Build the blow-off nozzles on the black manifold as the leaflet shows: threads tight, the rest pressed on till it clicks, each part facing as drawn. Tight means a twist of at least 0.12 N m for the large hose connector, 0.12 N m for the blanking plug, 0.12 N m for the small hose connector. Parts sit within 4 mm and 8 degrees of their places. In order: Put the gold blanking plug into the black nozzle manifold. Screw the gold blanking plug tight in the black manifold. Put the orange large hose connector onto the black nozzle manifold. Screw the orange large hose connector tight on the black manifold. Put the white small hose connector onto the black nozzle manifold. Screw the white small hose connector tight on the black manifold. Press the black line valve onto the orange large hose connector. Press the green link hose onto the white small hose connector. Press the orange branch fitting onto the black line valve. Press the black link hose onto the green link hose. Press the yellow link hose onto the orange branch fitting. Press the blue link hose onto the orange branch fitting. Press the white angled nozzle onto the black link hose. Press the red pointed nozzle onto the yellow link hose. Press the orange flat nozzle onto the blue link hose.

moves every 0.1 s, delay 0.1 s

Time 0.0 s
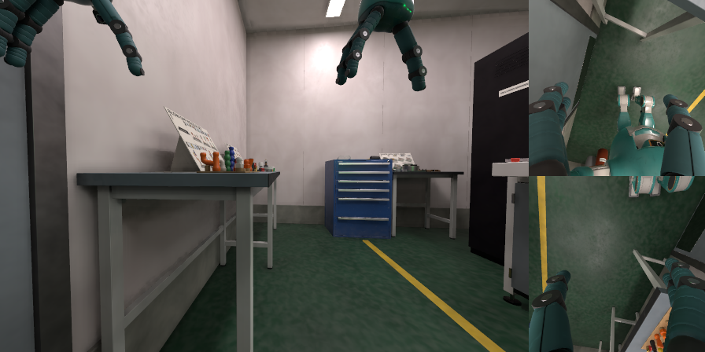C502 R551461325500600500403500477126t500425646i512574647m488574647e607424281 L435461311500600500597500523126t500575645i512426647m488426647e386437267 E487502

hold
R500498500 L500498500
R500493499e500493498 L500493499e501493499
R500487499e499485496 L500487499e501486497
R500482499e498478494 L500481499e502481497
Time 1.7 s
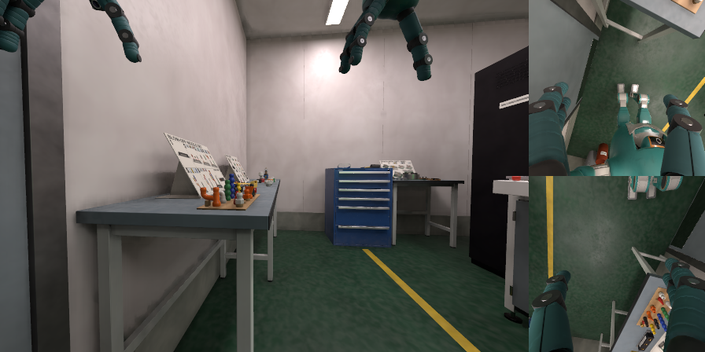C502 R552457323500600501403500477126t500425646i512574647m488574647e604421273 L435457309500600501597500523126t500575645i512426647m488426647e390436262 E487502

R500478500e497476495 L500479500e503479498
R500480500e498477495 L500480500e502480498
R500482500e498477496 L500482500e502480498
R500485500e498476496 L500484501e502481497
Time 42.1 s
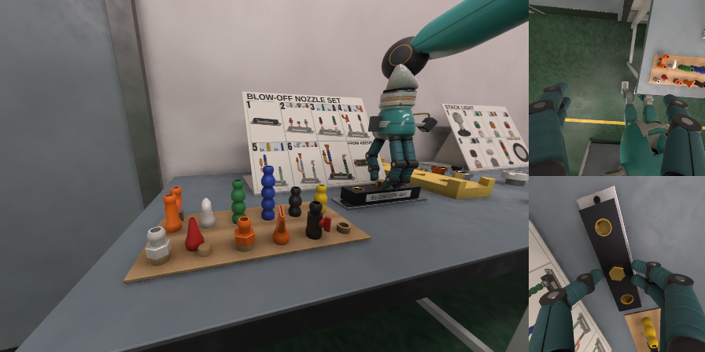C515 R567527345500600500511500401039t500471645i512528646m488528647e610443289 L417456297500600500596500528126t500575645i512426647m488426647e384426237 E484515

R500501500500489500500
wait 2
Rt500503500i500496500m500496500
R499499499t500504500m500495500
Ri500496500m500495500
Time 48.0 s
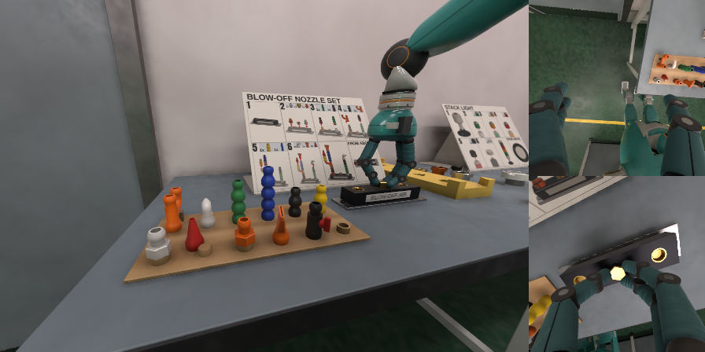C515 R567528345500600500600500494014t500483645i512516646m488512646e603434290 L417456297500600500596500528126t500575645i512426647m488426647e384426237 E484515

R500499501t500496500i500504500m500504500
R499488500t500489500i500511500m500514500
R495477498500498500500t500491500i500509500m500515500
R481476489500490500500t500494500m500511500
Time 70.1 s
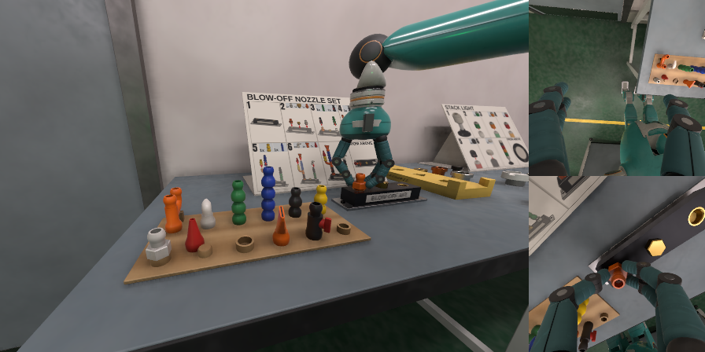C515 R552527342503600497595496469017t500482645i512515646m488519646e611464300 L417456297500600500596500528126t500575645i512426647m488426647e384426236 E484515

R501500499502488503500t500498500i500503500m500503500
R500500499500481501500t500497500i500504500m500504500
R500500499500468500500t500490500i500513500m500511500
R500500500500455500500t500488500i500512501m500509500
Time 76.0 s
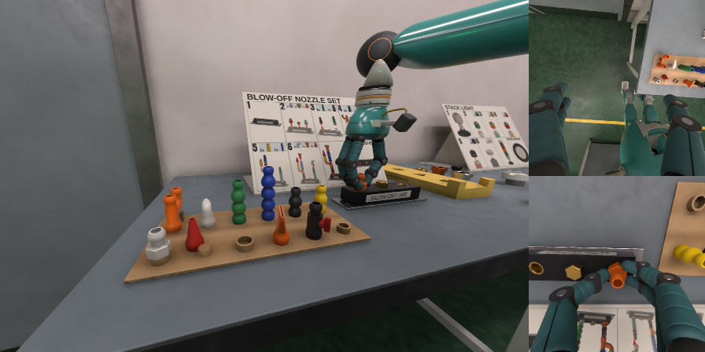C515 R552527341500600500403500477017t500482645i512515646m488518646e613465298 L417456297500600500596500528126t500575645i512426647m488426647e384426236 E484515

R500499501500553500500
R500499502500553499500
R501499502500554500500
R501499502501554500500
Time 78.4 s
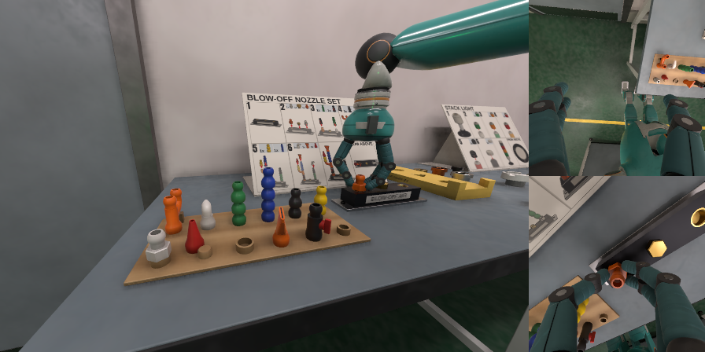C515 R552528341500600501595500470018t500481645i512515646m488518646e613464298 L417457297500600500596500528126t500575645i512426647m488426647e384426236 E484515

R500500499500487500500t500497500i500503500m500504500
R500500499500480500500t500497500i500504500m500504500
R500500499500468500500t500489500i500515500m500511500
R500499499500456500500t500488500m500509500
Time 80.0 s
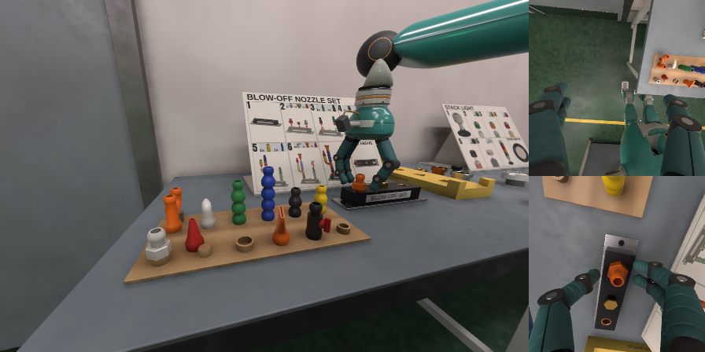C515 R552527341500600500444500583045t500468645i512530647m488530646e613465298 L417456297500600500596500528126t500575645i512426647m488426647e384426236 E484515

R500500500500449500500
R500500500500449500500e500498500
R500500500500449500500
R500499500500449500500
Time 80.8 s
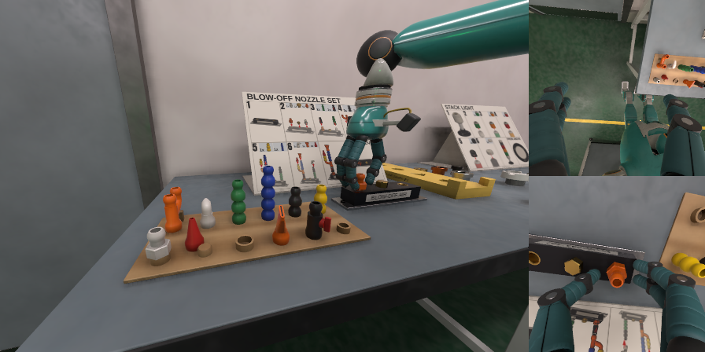C515 R552527341499600500415499447045t500468645i512530647m488530646e613465298 L417456297500600500596500528126t500575645i512426647m488426647e384426236 E484515

R500500500500449499500
R500500500500449500500
R500501500500449500500
R500500500500453500500
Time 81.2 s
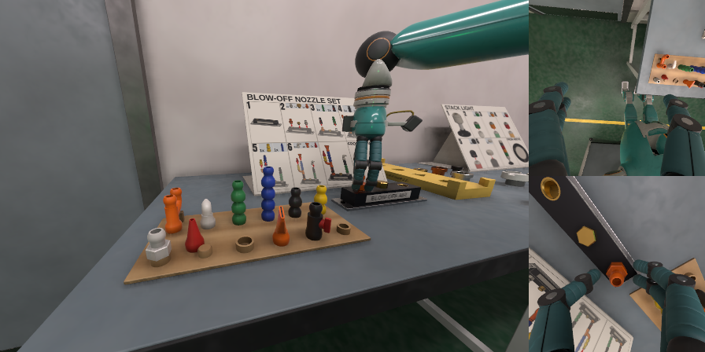C515 R552527341500600500477500403045t500468645i512530647m488530646e613466298 L417456297500600500596500528126t500575645i512426647m488426647e384426236 E484515

R500500500500471500500
hold
hold
hold
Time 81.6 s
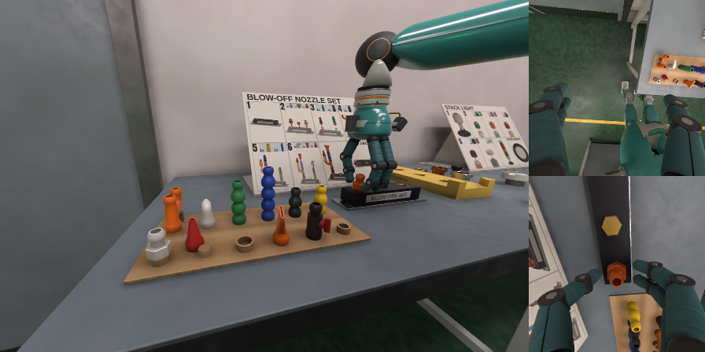C515 R552527341500600500522500402045t500468645i512530647m488530646e613466298 L417456297500600500596500528126t500575645i512426647m488426647e384426236 E484515

R501500500500500500500t500505500i500495500m500496500
hold
R500500499t500505500i500495500m500496500
Rt500505500i500495500m500496500
Rt500505500i500495500m500496500
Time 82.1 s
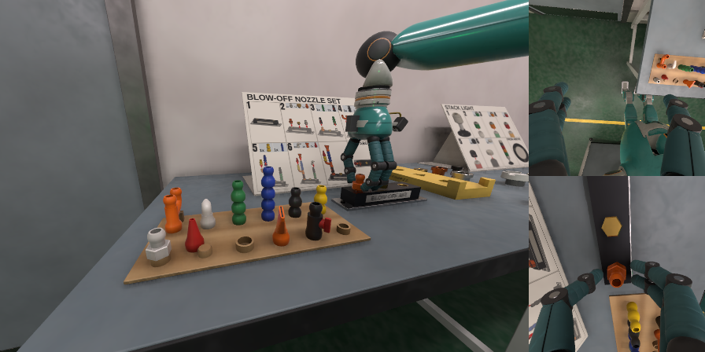C515 R552527341500600500522500402037t500473645i512526647m488527646e613466298 L417456297500600500596500528126t500575645i512426647m488426647e384426236 E484515

Rt500505500i500495500m500496500
Rt500505500i500495500m500496500
Rt500505500i500495500m500496500
Rt500499500i500495500m500496500
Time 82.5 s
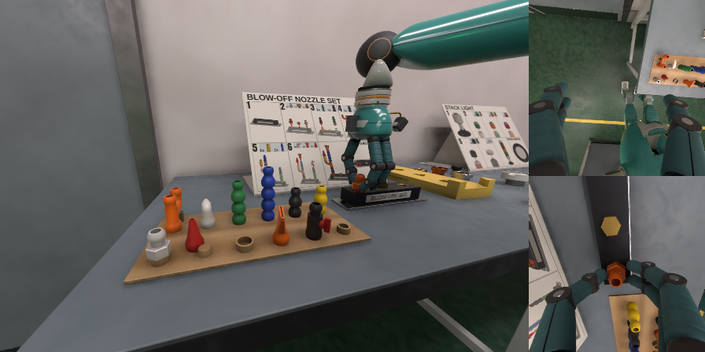C515 R552527341500600500522500402027t500478646i512521647m488523646e613466298 L417456297500600500596500528126t500575645i512426647m488426647e384426236 E484515

R500500500t500499500i500495500m500496500
Ri500495500m500496500
Ri500499500m500496501
R500500500500512500500m500496501
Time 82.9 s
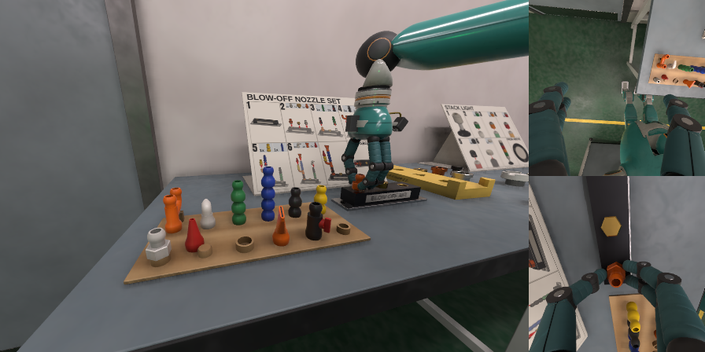C515 R552527341500600500522500402023t500477646i512516647m488518646e613466298 L417456297500600500596500528126t500575645i512426647m488426647e384426236 E484515

R500500500500533500500t500505498i500496498m500498499e501496499
R499500500500548500500t500514495i500489496m500492496
R499500501500553500500t500520492i500485494m500487494
R500500501500553500500i500485494m500485494
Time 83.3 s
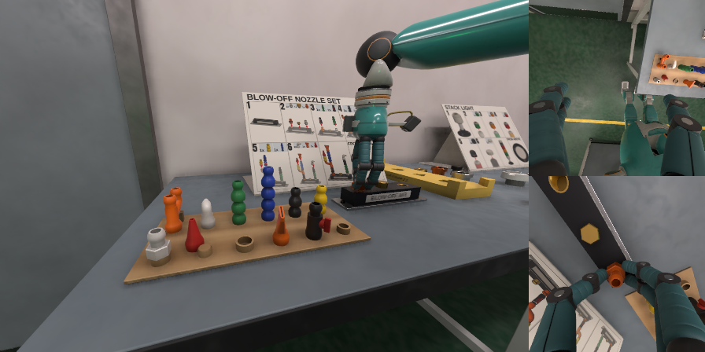C515 R552527341500600500469500405019t500479645i512515646m488517646e613465298 L417456297500600500596500528126t500575645i512426647m488426647e384426236 E484515

R500500500501553500500t500520491i500484493m500484493
R500500500501553500500t500522490i500482492m500481492
R500500501500553500500t500523490i500481492e500497500
R500500501500553500500m500481492
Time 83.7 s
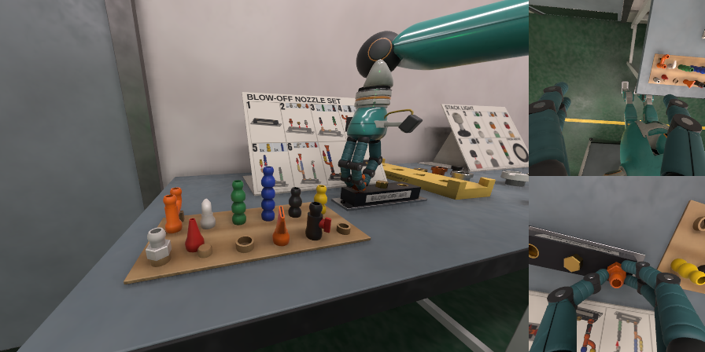C515 R552527341500600500410500456018t500481645i512514646m488517646e613466298 L417456297500600500596500528126t500575645i512426647m488426647e384426236 E484515

R500499501500554500500
R500500501500554500500
R500500501500553500500
R501499500500553500500e501498499
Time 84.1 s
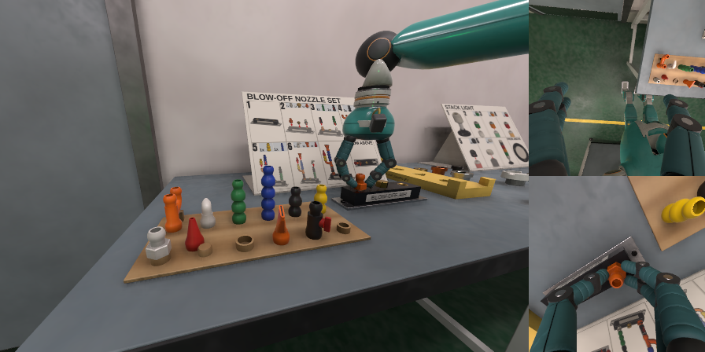C515 R552527341500600500406500535018t500481645i512514646m488517646e613465298 L417456297500600500596500528126t500575645i512426647m488426647e384426236 E484515

R501499500500553500500
R501500500500553500500
R501499500500553500500e501497499
R501499500500554500500
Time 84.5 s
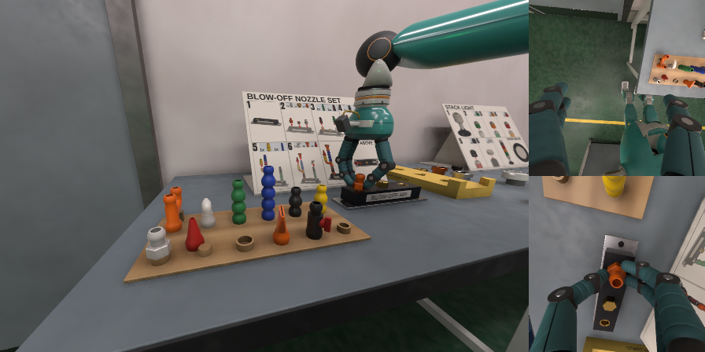C515 R552527341500600500460500592017t500481645i512514646m488517646e613465298 L417456297500600500596500528126t500575645i512426647m488426647e384426236 E484515

R502499499500554500500
R502499499500553500500
R502499499499553500500
R502499499499553500500e498497501
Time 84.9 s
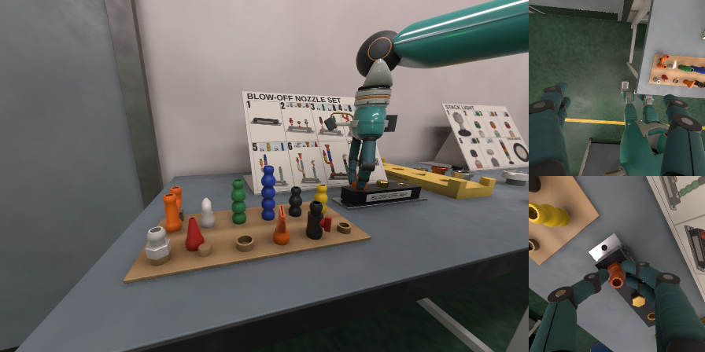C516 R552527341500600501539500592017t500481645i512514646m488517646e613465298 L417456297500600500596500528126t500575645i512426647m488426647e384426236 E484515

R501500499500553499500
R501500498500553499500
R501499498500553500500
R501499498499553500500
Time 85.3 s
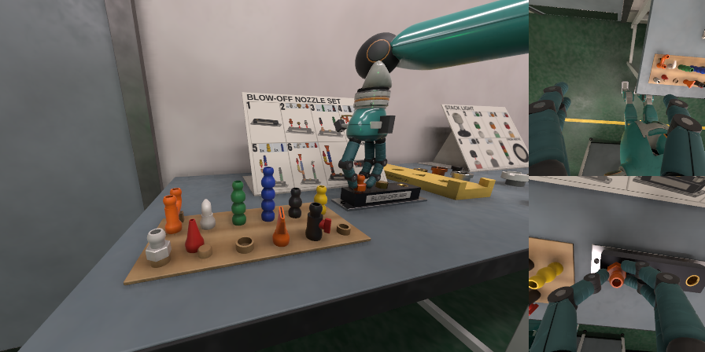C516 R552527341500600501594500535017t500481645i512514646m488517646e613465298 L417456297500600500596500528126t500575645i512426647m488426647e384426236 E484515

R500499498499553500500e500497500
R500499498500541500500
R500499498500520500500m500480491
hold
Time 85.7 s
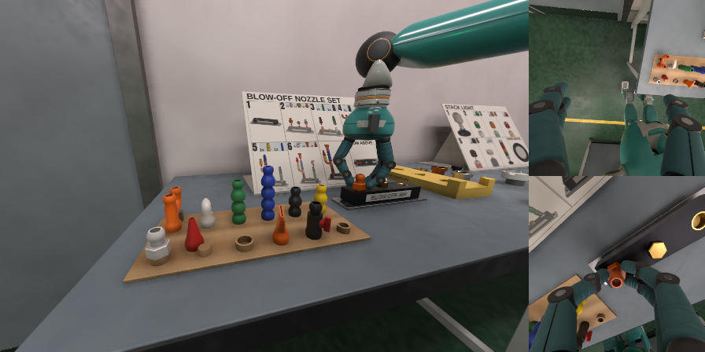C516 R552527341500600500595500470017t500481645i512514646m488517646e613464298 L417456297500600500596500528126t500575645i512426647m488426647e384426236 E484515

hold
R499499499500497500500t500517493i500487495m500485494
R499499499500495500500t500506498i500495498m500495498
R499499498500494500500t500499500i500501500m500501500
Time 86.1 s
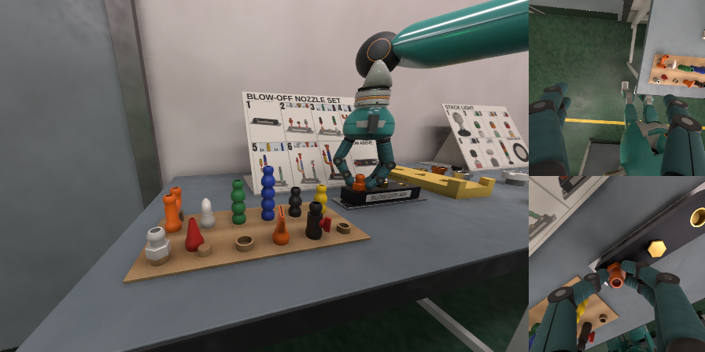C516 R552527341500600500595500470018t500481645i512514646m488517646e613464298 L417456297500600500596500528126t500575645i512426647m488426647e384426236 E484515

R499500498499492500500t500498500i500502500m500502500
R499500498499488500500t500497500i500503500m500503500
R500500499500481500500t500496500i500503500m500504500
R500500499500467500500t500489500i500515500m500511500
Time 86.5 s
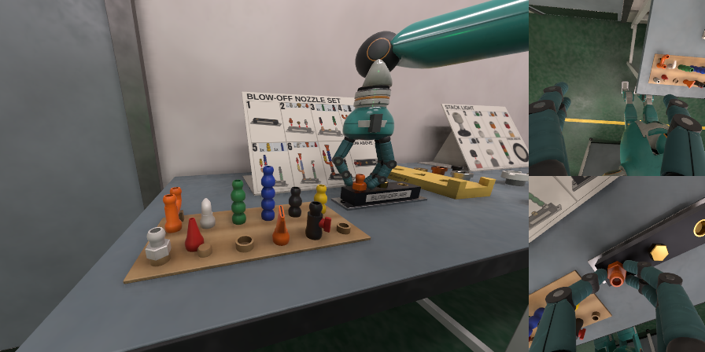C515 R552527341500600500599500485024t500478645i512517647m488520646e613464298 L417456297500600500596500528126t500575645i512426647m488426647e384426236 E484515

R500500500500455500500t500491500i500517499
R500500500500451500500t500494500i500512500
R500500500500450500500i500504500e501498499
R500500500500449500500
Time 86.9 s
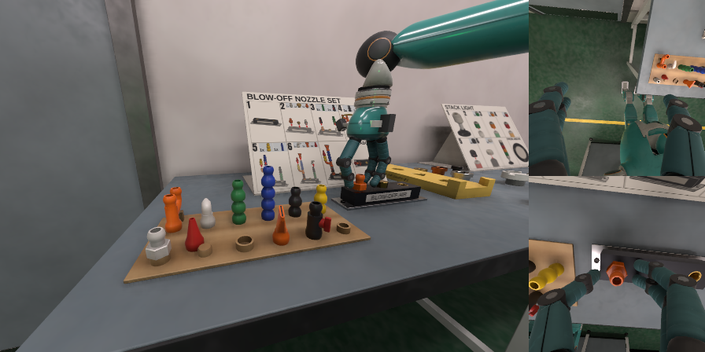C515 R552527341500600500587500549045t500469645i512532646m488530646e613465298 L417456297500600500596500528126t500575645i512426647m488426647e384426236 E484515

R500500500500449500500
R500500500500449500500
R500500500500449500500
R500500500500449500500e500499500
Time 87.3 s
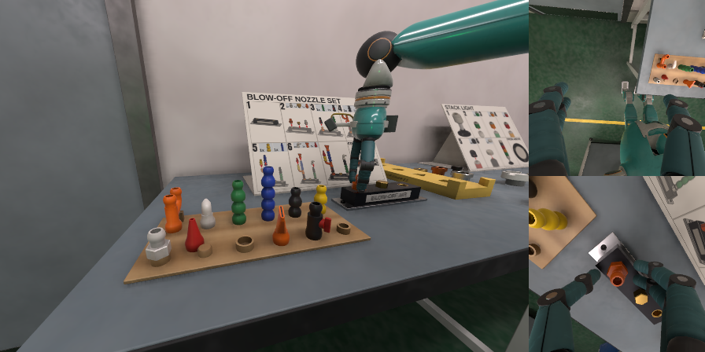C515 R552527341500600500527500596045t500469645i512531647m488530646e613465298 L417456297500600500596500528126t500575645i512426647m488426647e384426236 E484515

R500500500500450500500
R500500500500450500500
R500501500500449500500
R500500501500449500500
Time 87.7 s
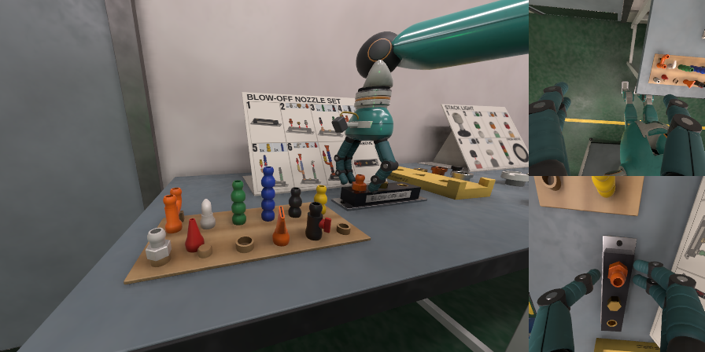C515 R552527341500600500452500588045t500469645i512531647m488530646e613465298 L417456297500600500596500528126t500575645i512426647m488426647e384426236 E484515

R500499501500450500500e500498500
R500500500500450500500
R500500500500449500500
R500500500500449500500
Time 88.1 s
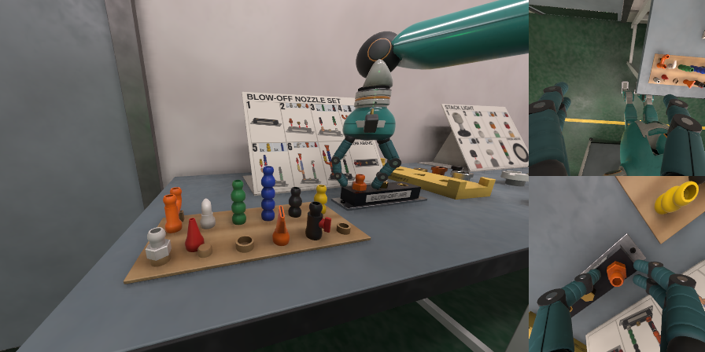C515 R552527341500600500405500530045t500469645i512531647m488530646e613465298 L417456297500600500596500528126t500575645i512426647m488426647e384426236 E484515

R500500500500449500500
R500500500500449500500e500498500
R501500500500449500500
R500499500501449500500
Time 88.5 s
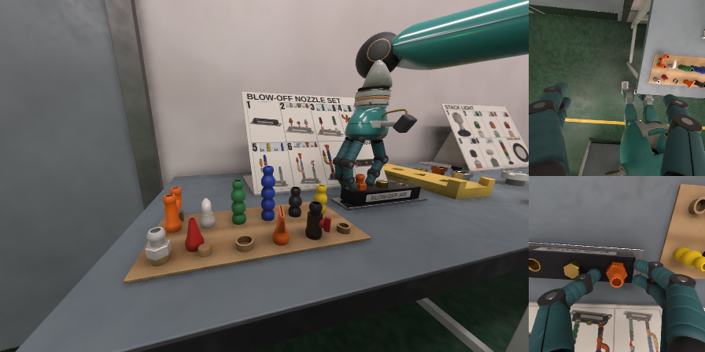C515 R552527341500600500411500454045t500469645i512531647m488530646e613465298 L417456297500600500596500528126t500575645i512426647m488426647e384426236 E484515

R500500499500450500500
R500501499500450500500
R500501500500449500500
R500500500500449500500e500499500
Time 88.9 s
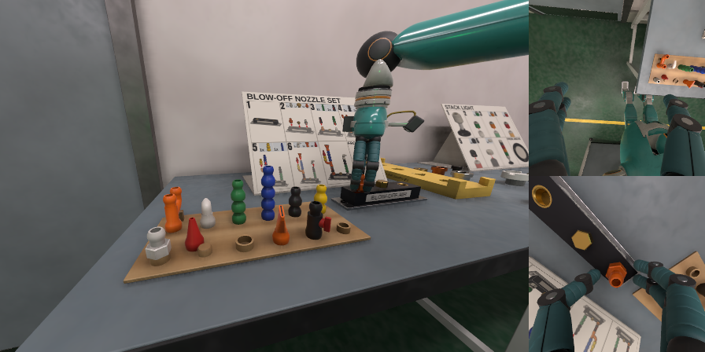C515 R552527341500600500468500405045t500469645i512531647m488530646e613466298 L417456297500600500596500528126t500575645i512426647m488426647e384426236 E484515

R500500500500453500500
R500500500501471500500
R500500500500490500500
hold
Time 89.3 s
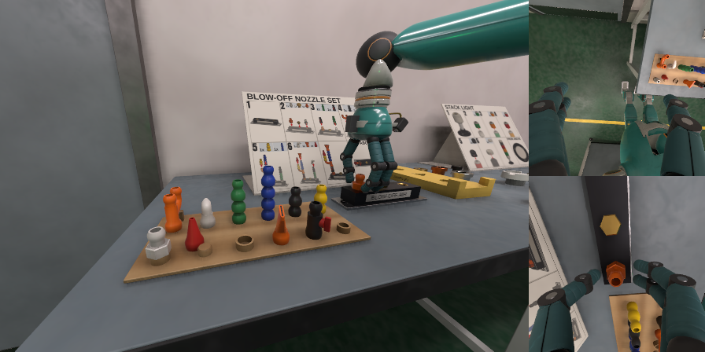C515 R552527341500600500522500403045t500469645i512531647m488530646e613466298 L417456297500600500596500528126t500575645i512426647m488426647e384426236 E484515

hold
Rt500504500i500496500m500496500
R500500501i500495500
Rt500504500i500495500m500495500
Rt500504500i500495500m500496500
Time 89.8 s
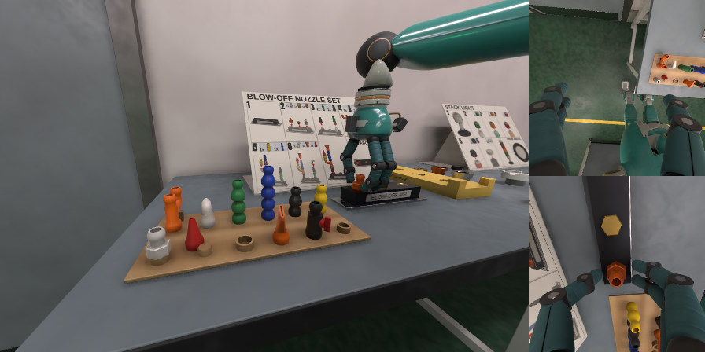C515 R552527341500600500522500403039t500472645i512527647m488527646e613466298 L417456297500600500596500528126t500575645i512426647m488426647e384426236 E484515

Rt500504500i500495500m500496500
Rt500504500i500495500m500496500
Rt500504500i500495500m500496500
Rt500504500i500495500m500496500
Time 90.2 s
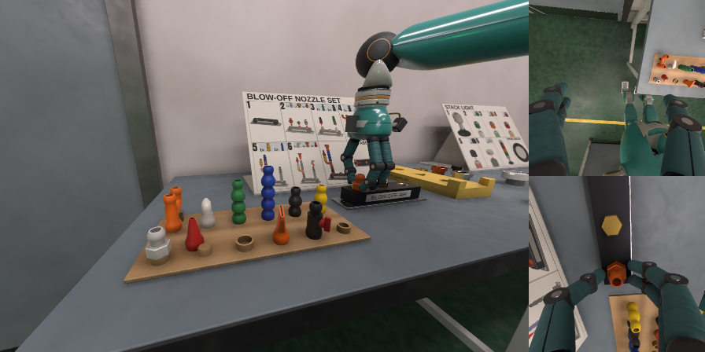C515 R552527341500600500522500403029t500476645i512522647m488523646e613466298 L417456297500600500596500528126t500575645i512426647m488426647e384426236 E484515

Rt500504500i500495500m500496500
Rt500504500i500495500m500496500
Rt500499500i500498500m500496500
Ri500500499m500496500
Rt500506498i500495498m500497499
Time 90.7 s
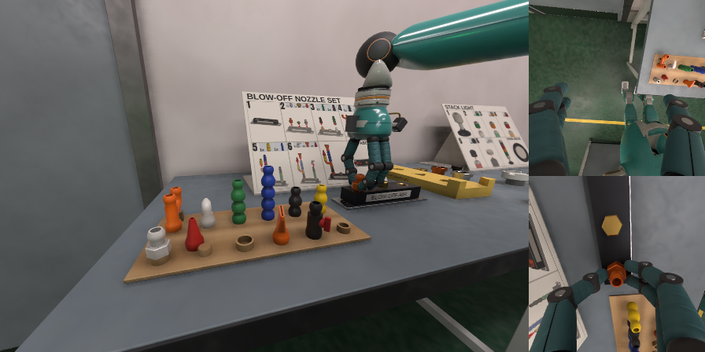C515 R552527341500600499522500403023t500478645i512518647m488518647e613466298 L417456297500600500596500528126t500575645i512426647m488426647e384426236 E484515

Rt500516495i500488496m500491497
Rt500520493i500485495m500487495
Rt500518493m500487495
R500500500500503500500i500486495m500486495
R500500500500522500500
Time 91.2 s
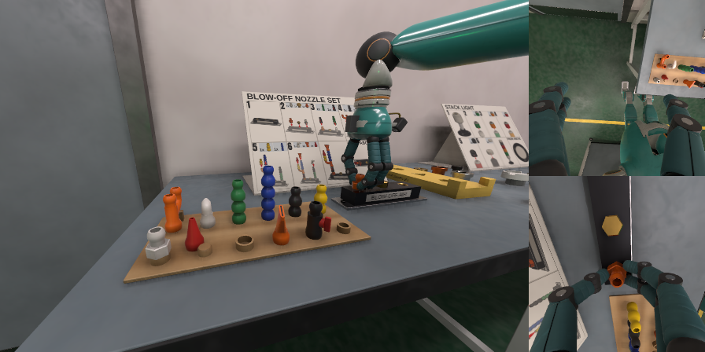C515 R552527341500600500522500403019t500481645i512516646m488517646e613466298 L417456297500600500596500528126t500575645i512426647m488426647e384426236 E484515

R500500500500542500500
R500500500500551500500e501497499
R500500500500552500500
R500500500500552500500t500518493i500485495m500486495
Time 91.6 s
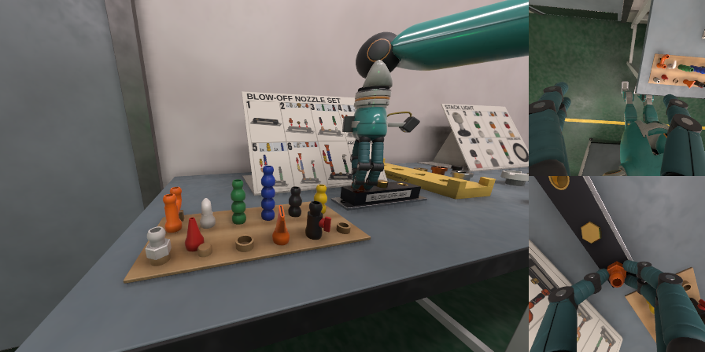C515 R552527341500600500470500404019t500481645i512516646m488517646e613466298 L417456297500600500596500528126t500575645i512426647m488426647e384426236 E484515

R500500500500552500500t500520491i500483494m500484494
R500500500500552500500t500523490i500481493m500482493
R500500500500552500500t500524489i500481492m500481492e498497501
R500500500500553500500
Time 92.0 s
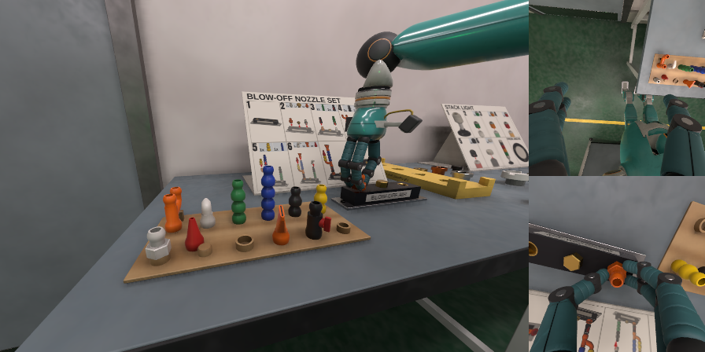C515 R552527341500600500411500454018t500481645i512516646m488517646e613466298 L417456297500600500596500528126t500575645i512426647m488426647e384426236 E484515

R500500500500553500500
R500500500500552500500
R500500500500552500500
R500500500500552500500
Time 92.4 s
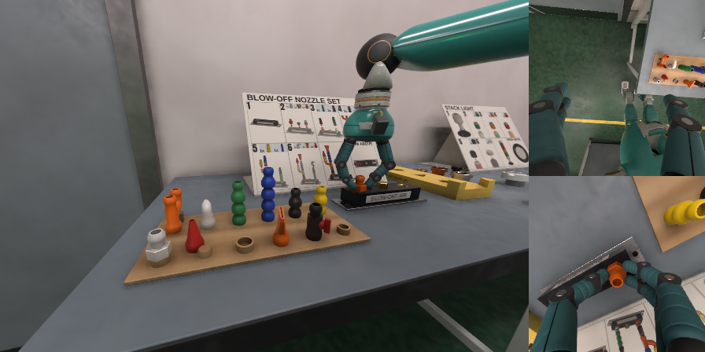C515 R552528341500600500405500531018t500481645i512516646m488517646e613466298 L417457297500600500596500528126t500575645i512426647m488426647e384426236 E484515

R500500500500553500500e500497500
R500500500500553500500
R500500500500552500500
R500500500500552500500
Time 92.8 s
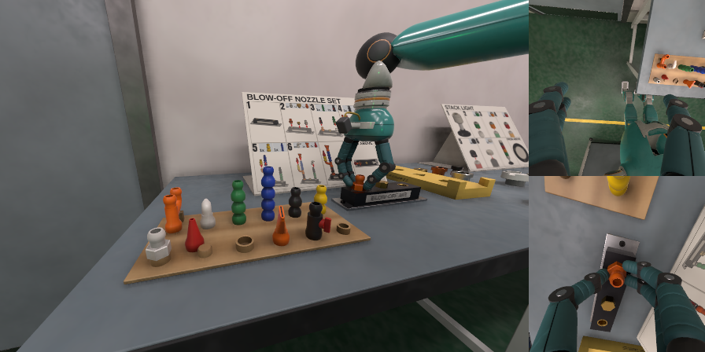C515 R552527341500600500456500590018t500481645i512516646m488517646e613465298 L417456297500600500596500528126t500575645i512426647m488426647e384426236 E484515

R500500500500552500500
R501500500500552500500e501497499
R501500500500553500500
R501500500500553500500
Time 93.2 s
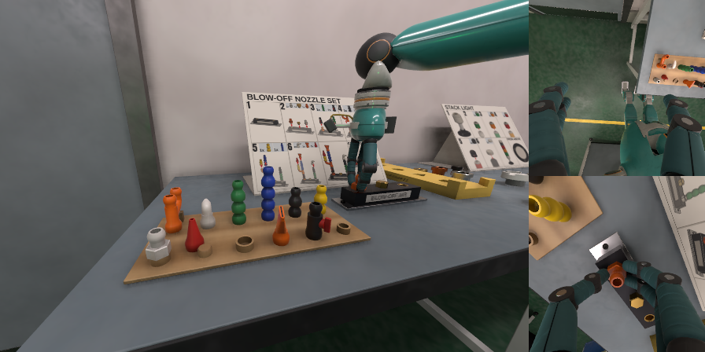C515 R552528341500600500533500594018t500481645i512516646m488517646e613465298 L417456297500600500596500528126t500575645i512426647m488426647e384426236 E484515

R501500500500551500500
R501500500500544500500
R501500500500535500500
R501500500500529500500e501496499
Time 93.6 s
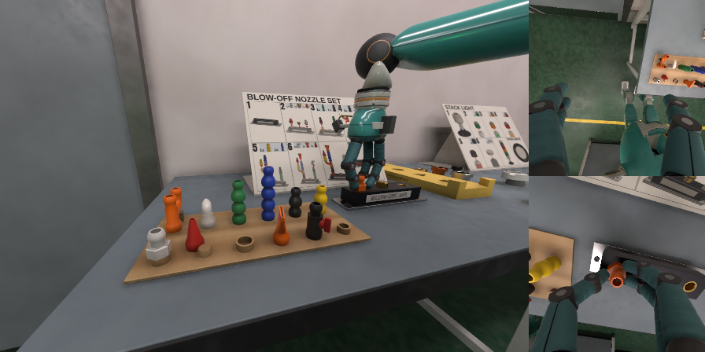C515 R552528341500600500589500547018t500481645i512516646m488517646e613465298 L417456297500600500596500528126t500575645i512426647m488426647e384426236 E484515

R501500500500524500500
R501500500500519500500
R501499500500515500500
R501499500500509500500
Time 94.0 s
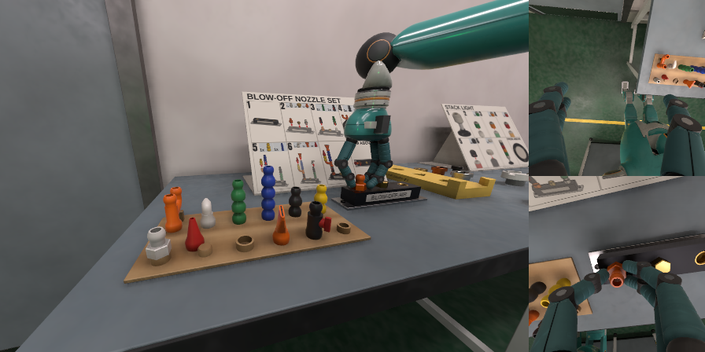C515 R552527341500600500599500512018t500481645i512516646m488517646e613464298 L417456297500600500596500528126t500575645i512426647m488426647e384426236 E484515

Ri500481492m500484494
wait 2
R501500500t500513495i500490496m500492497
Rt500501500i500499500m500499500
Rt500498500i500501500m500501500
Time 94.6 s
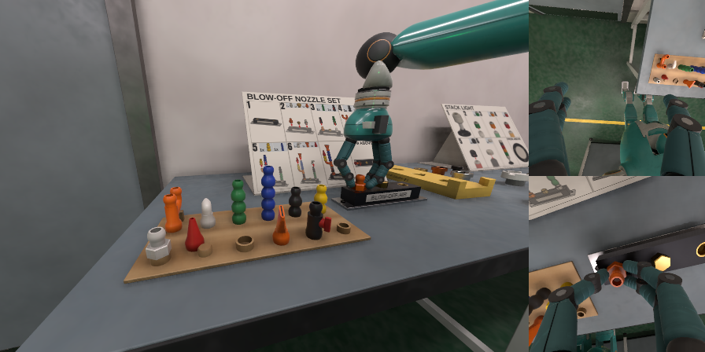C515 R552527341500600500600500505018t500481645i512516646m488515646e613464298 L417456297500600500596500528126t500575645i512426647m488426647e384426236 E484515

Rt500498500i500503500m500503500
R500501501t500497500i500504500m500504500
R500499501t500493500i500510500m500510500
R499488501t500491500m500510501
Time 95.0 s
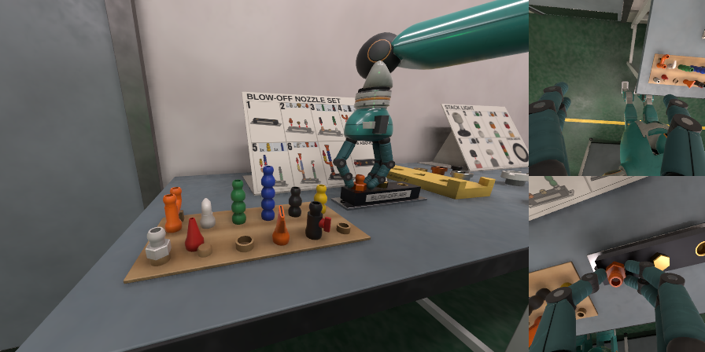C515 R552527341500600500600500504025t500477646i512520647m488518646e613464298 L417456297500600500596500528126t500575645i512426647m488426647e384426236 E484515

R497475500t500494500
R492465496500494500500t500498500
R484462490499487500500m500502500
R472472483499477500500
